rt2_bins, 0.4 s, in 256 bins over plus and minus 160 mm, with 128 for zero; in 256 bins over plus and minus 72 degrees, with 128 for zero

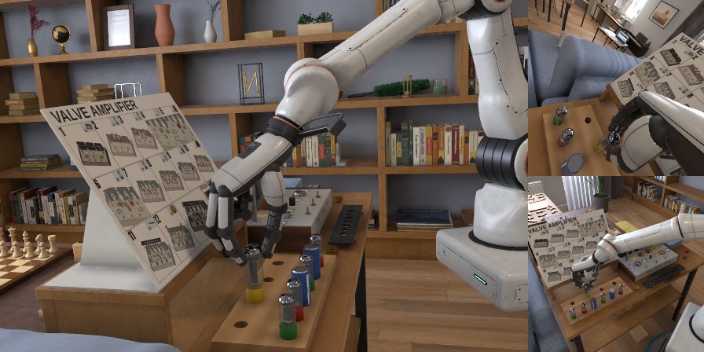R 643 202 887, 0 0 -100, 97 26 0, 26, tips 22 41 176, 34 89 177, 9 87 178, -14 57 90, -30 56 81. Base. Camera 700 1028 1178, -10 -98 -20, -99 12 -6

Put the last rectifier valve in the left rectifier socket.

0 128 128 134 128 128 128 236 128 135 126 128 123 127 128 124 126 128 129 123 128 130 124 128 128 128
